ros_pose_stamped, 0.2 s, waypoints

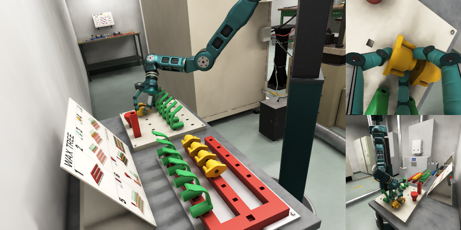R 576 184 904, 33 31 -89, 72 -69 2, 35, tips 0 -26 152, 23 13 151, -22 13 151. Base. Camera -57 1035 1369, 43 -78 -44, -90 -43 -13
pose: {position: {x: 0.5761, y: 0.1845, z: 0.9041}, orientation: {x: -0.895, y: -0.383, z: -0.216, w: 0.079}}
gripper: {position: 0.0354}
thumb: {thumb_x: 0.0000, thumb_y: -0.0261, thumb_z: 0.1520}
index: {index_x: 0.0227, index_y: 0.0131, index_z: 0.1514}
middle: {middle_x: -0.0223, middle_y: 0.0129, middle_z: 0.1515}
base: {forward: 0.0000, left: 0.0000, turn_left: 0.000}

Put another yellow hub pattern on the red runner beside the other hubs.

pose: {position: {x: 0.5774, y: 0.1835, z: 0.9059}, orientation: {x: -0.895, y: -0.384, z: -0.214, w: 0.077}}
gripper: {position: 0.0201}
thumb: {thumb_x: 0.0000, thumb_y: -0.0021, thumb_z: 0.1410}
index: {index_x: -0.0014, index_y: -0.0020, index_z: 0.1374}
middle: {middle_x: 0.0009, middle_y: -0.0022, middle_z: 0.1374}
base: {forward: -0.0001, left: 0.0000, turn_left: 0.000}
